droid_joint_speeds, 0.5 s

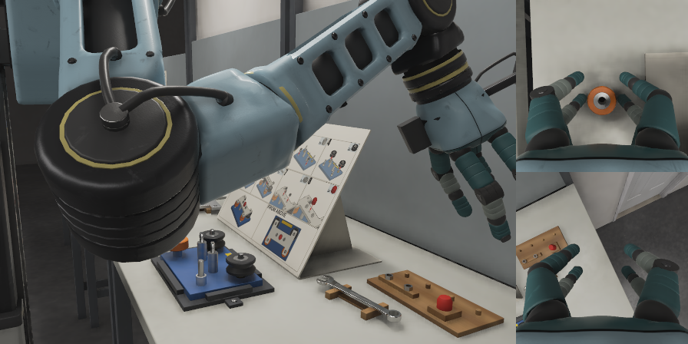R joints -19 45 26 133 -142 95 -54, 403 -425 225, 43 -20 -88, -42 -91 0, 59, tips 19 -38 131, 19 38 131, -19 38 131, -19 -38 131. L joints 4 51 -17 83 -131 46 -86, 516 435 25, 51 -2 -86, -3 -100 0, 47, tips 19 31 131, 19 -32 131, -19 -31 131, -19 32 131. Torso joints 842. Base. Camera -11 -735 353, 42 89 -19, 90 -43 0

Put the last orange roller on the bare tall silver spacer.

[0.00, 0.00, 0.00, 0.00, 0.00, 0.00, 0.00, 0.47, 0.000, 0.000, 0.000, 0.000, 0.000, 0.000, 0.000, 0.000, 0.000, 0.000, 0.000, 0.000, 0.00, 0.00, 0.00, 0.00, 0.00, 0.00, 0.00, 0.81, 0.000, -0.011, -0.003, 0.000, 0.021, -0.006, 0.000, 0.020, -0.006, 0.000, -0.020, -0.006, 0.000, 0.000, 0.000, 0.000]
